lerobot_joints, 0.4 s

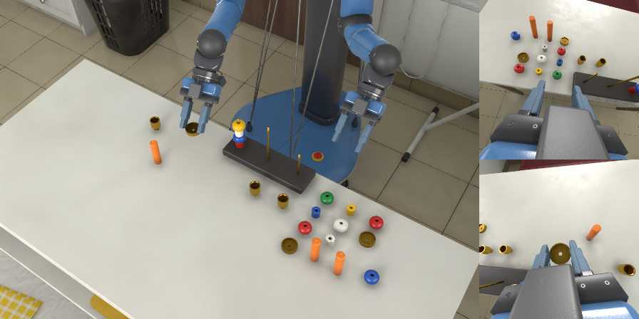R joints -32 26 80 -10 -62 14, 657 105 134, 67 23 -71, 33 -94 0, 41. L joints 46 -4 122 27 -82 -34, 453 459 149, 70 9 -70, 13 -99 0, 54. Torso joints 667. Camera 1276 889 1217, -44 -44 -78, -67 74 -4
{"right_j1.pos": -32.1, "right_j2.pos": 25.7, "right_j3.pos": 80.3, "right_j4.pos": -10.2, "right_j5.pos": -62.2, "right_j6.pos": 14.2, "right_grip.pos": 43, "left_j1.pos": 45.9, "left_j2.pos": -3.5, "left_j3.pos": 122.3, "left_j4.pos": 26.5, "left_j5.pos": -81.5, "left_j6.pos": -33.5, "left_grip.pos": 58, "t1.pos": 666.8}

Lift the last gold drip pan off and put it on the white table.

{"right_j1.pos": -32.1, "right_j2.pos": 31.3, "right_j3.pos": 60.0, "right_j4.pos": -19.4, "right_j5.pos": -49.9, "right_j6.pos": 28.1, "right_grip.pos": 40, "left_j1.pos": 46.0, "left_j2.pos": -3.6, "left_j3.pos": 122.3, "left_j4.pos": 26.6, "left_j5.pos": -81.5, "left_j6.pos": -33.6, "left_grip.pos": 58, "t1.pos": 666.8}
